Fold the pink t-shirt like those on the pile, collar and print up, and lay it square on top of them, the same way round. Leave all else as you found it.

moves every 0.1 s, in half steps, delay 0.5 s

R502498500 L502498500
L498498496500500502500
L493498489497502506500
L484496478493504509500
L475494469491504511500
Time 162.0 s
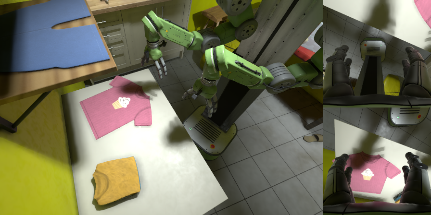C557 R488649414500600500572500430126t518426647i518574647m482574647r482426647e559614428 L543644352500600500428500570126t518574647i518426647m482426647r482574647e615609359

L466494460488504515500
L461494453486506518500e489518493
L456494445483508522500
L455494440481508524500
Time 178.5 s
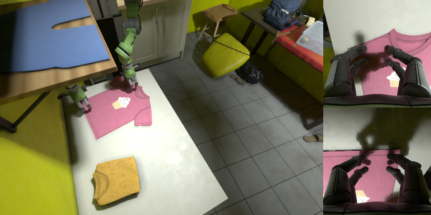C557 R384691381500600500446500584049t518467646i518532647m482532647r482468646e369628456 L450691423500600500555500416049t518533647i518468647m482468647r482532646e452636500

hold
R502504502 L502506500
R502510502 L500512500
R502514500 L502516500
R504514500 L502512500
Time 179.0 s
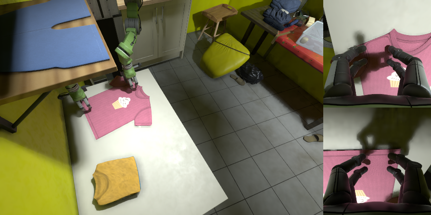C557 R384691381500600500446500584050t518467646i518533647m482533647r482467646e369628457 L450691423500600500555500416050t518533647i518467647m482467647r482533647e452636500

R504512502 L504512500
R504510502 L502512502
R502508502 L502508502
hold
hold
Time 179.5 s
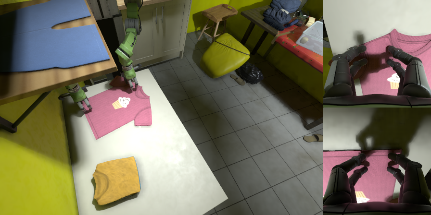C557 R385693381500600500446500584050t518467646i518533647m482533647r482467646e369629456 L450693423500600500555500416050t518533647i518467647m482467647r482533647e452636500

Rt500504500i500495500m500495500r500505500 Lt500495500i500505500m500505500r500495500
hold
Rt500505500 Lt500495500i500505500
Rt500505500i500496500m500495500r500504500 Lt500496500i500505500m500504500r500495500
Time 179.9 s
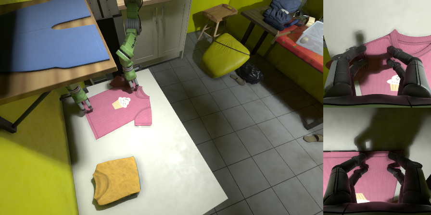C557 R385695381500600500446500584050t518467646i518533646m482533646r482468646e369629456 L450695423500600500555500416050t518533647i518467647m482467646r482533646e452637500

Rt500501500i500499500m500499500r500501500 Lt500499500i500501500m500501500r500499500
Rt500511497i500483496m500483496r500517496 Lt500487496i500517495m500517495r500483495
Rt500523492i500467487m500467487r500533487 Lt500476491i500532487m500532488r500468488
Rt500530486i500458478m500458478r500541478 Lt500471487i500539480m500540481r500461481
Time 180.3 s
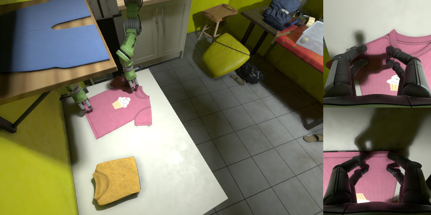C557 R385695380500600500446500584044t518470646i518530646m482530646r482471646e369629456 L450695423500600500555500416042t518529647i518471647m482470646r482530646e452637500

Rt500524489i500468483m500468482r500532482 Lt500477489i500531483m500531483r500469483
Ri500474486m500473485 L500498504t500480491i500526486m500527486
Rt500520490m500473485 Li500527485m500527485r500472485
Rt500521490i500473485r500529484 Lt500480490i500527485m500527485r500473485
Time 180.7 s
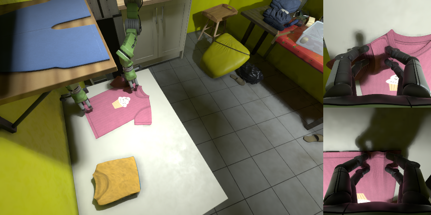C557 R385695380500600500446500584024t518479645i518520644m482519644r482481644e369629456 L450695423500600500555500416022t518519645i518482644m482480644r482519644e452637500

Rt500519491i500476487m500475487r500526486 Lt500483492i500523488m500523488r500476488
Rt500517492i500479489m500478489r500523488 Lt500487494i500518492m500518492r500482492
Rt500519491i500477487m500475487r500525486 Lt500485493i500520490m500520490r500480490
Rt500523488i500471483m500470482r500531481 Lt500478488i500529482m500529482r500470482
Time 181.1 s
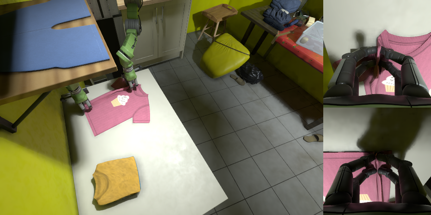C557 R385695381500600500446500584002t518489642i518507641m482508641r482492641e369630456 L450695423500600500555500416001t518509642i518493641m482492641r482509641e452637500

Rt500524487i500470481m500469480r500532480 Lt500476486i500531480m500531480r500469480
Rt500524486i500469480m500468479r500533479 Lm500532480r500468480
Rt500525486
Rr500533478 Lt500476486
Ri500468480
hold
Ri500468479m500467479 Li500532479
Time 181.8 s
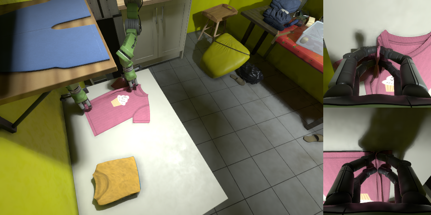C557 R385695380501600500446500584001t518490644i518507643m482508643r482492643e369629456 L450695423500600500555500416000t518509644i518493642m482492643r482508643e452637500

Rt500525485
R500498502 L500496502r500467479
R500490502 L500490500
R498478504m500467478r500534478 L500478500m500532479
R498466504 L500464500
R500458502i500468479r500534477 L500456502
R500456502 L500456502
R500456502 L500458504
R502458500 L500460504
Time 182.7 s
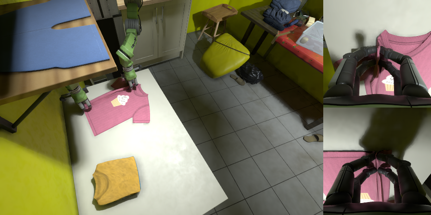C557 R385693381500600500446500584001t518490644i518507643m482507643r482492643e369629457 L450693423500600500555500416000t518509644i518493642m482492643r482508643e452636500

R504466502 L500466502
R502474502 L502474500
R500486504 L502484500
R500492502
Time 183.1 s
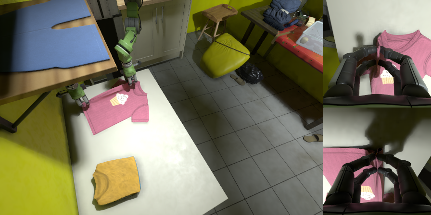C557 R385685381500600500446500584001t518490644i518507643m482508643r482492644e369626457 L450685423500600500555500416000t518509644i518493642m482492643r482508643e452634499

hold
hold
hold
hold
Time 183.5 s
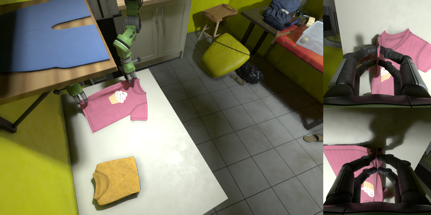C557 R385679381500600500446500584001t518490644i518507643m482508643r482492644e369624456 L450679423500600500555500416000t518509644i518493642m482492643r482508643e452632499

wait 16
R502494504498500500500 L502494502498500500500
R502488504496500498500 L502488502496500498500
R501480506494500497500 L501480506494502497500
R499474510493502495500 L501474510493502495500
R500466514491502495500 L501466512491502495500
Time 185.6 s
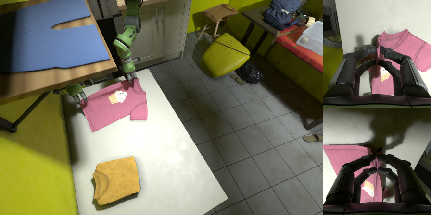C557 R385679381500600500446500584001t518490644i518507643m482508643r482492644e369624456 L450679423500600500555500416000t518509644i518493642m482492643r482508643e452632498

R500460518489504495500 L501462512489502495500
R504454519487504492500 L503454512487504492500
R504450519485504492500t500526485 L504450515487504492500
R506448521485502490500 L506446517485504490500
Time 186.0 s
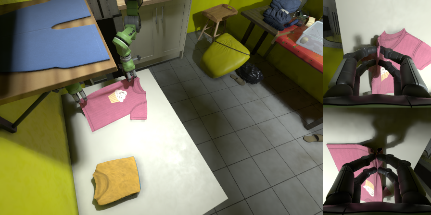C557 R385676381502600496446504584001t518490644i518507643m482508643r482492644e369625459 L451675423502600496554496416000t518509644i518493642m482492643r482508643e452632501

R507446523485504490500 L508444517483504490500
R507444523483504490500 L510444519483504490500
R507442525483504490500i500468479 L512446520483504490500
R507442527483504490500 L510444519483504490500
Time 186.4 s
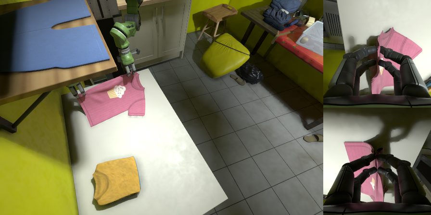C557 R386667384507599487449515585001t518490644i518507642m482508643r482492644e367625466 L451666425507599487551485415000t518509644i518493642m482492643r482508643e451631506

R507444527485504492500 L508442517485504490500
R500498504500500500500m500467478 L498504502502500502500
L495530495507498505500
L498522496
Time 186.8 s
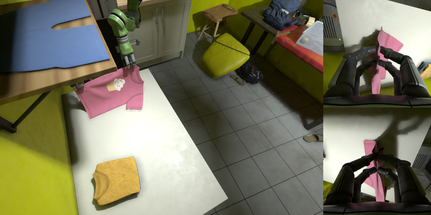C557 R388655389514596474453529583001t518490645i518507642m482507643r482492644e365625475 L453655429513596475547471417000t518509644i518493642m482492643r482508643e451630513

Rr500535476
hold
hold
hold
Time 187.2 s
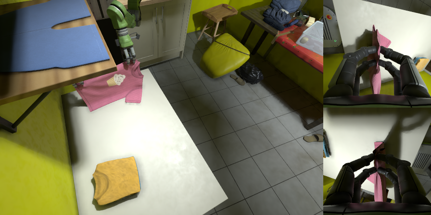C557 R388654390515595473453531583001t518490645i518507642m482507643r482492644e365625476 L454653429514595472546469417000t518509644i518493642m482492643r482508643e451630514

hold
hold
hold
hold
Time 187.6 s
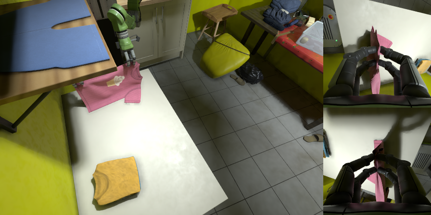C557 R388654390515595473453530583001t518490645i518507642m482507643r482492644e365625476 L454653429514595472546469417000t518509644i518493642m482492643r482508643e451630514

hold
hold
hold
hold
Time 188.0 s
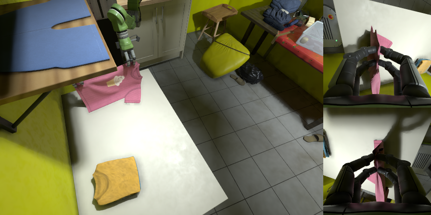C557 R388654390515595473453530583001t518490645i518507642m482507643r482492644e365625476 L454653429514595472546469417000t518509644i518493642m482492643r482508643e451630514

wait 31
Re501516492 Le500498498
hold
hold
R502500504498500498500
R502500504494502497500 L501498506496500498500
R501504506493502495500 L503496510494502497500
R503504510489502495500 L502496514494502497500
R503504512487504492500 L502496516493502495500
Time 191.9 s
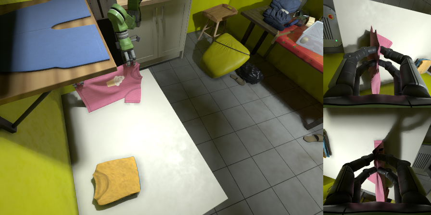C557 R388654390515595473453531583001t518490645i518507642m482507643r482492644e365627475 L454653429514595472546469417000t518509644i518493642m482492643r482508643e451630514

R502506514485504492500 L500496520491504493500
R505506511483504490500 L502496518491504493500
R511506509481504490500 L506496517491504495500
R513504510479504490500 L506492519491504495500
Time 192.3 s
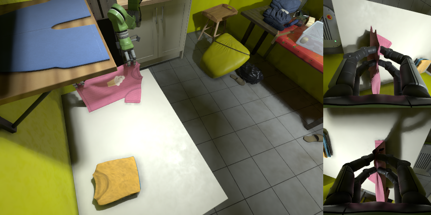C557 R389655389516594470455534582001t518489645i518506642m482507643r482492644e365630478 L455653429515594470545466417000t518509644i518493642m482492643r482508643e452631516

R510502515481504490500 L505490523491504493500
R508498517483504490500 L503486525491504495500
R508496517487502492500m500467478 L503484525491502495500
R510496517489500495500 L503480525492500497500
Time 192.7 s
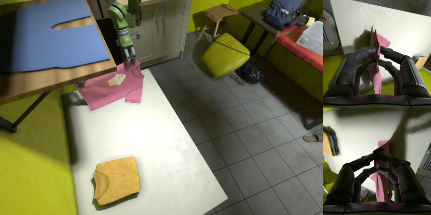C557 R389656392521589459460546579001t518489645i518506642m482507643r482492644e363634487 L455652433518591464542459419000t518509644i518493642m482492643r482508643e452633522

R510494517489500495500 L501476524494500497500
R512488516489500495500 L501468524494500497500
R500500500500500500500 L500500500500500500500r500467478
hold
